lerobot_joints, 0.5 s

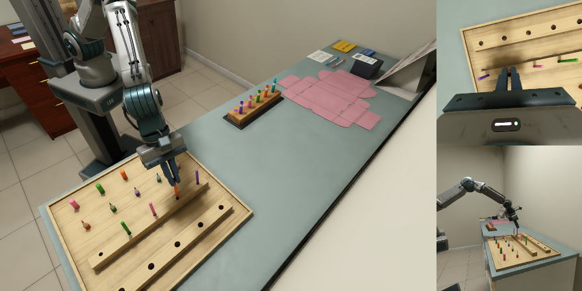R joints 9 48 -29 80 36 36 -24, 682 -307 139, 36 -18 -91, -45 -89 0, 6. Torso joints 517. Camera 942 -566 657, -30 61 -73, 89 46 2
{"j1.pos": 8.7, "j2.pos": 47.8, "j3.pos": -28.9, "j4.pos": 80.2, "j5.pos": 36.2, "j6.pos": 35.9, "j7.pos": -23.9, "grip.pos": 6, "t1.pos": 517.0}

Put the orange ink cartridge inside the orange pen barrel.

{"j1.pos": 0.0, "j2.pos": 41.1, "j3.pos": -34.4, "j4.pos": 80.9, "j5.pos": 32.4, "j6.pos": 42.2, "j7.pos": -19.0, "grip.pos": 0, "t1.pos": 516.0}
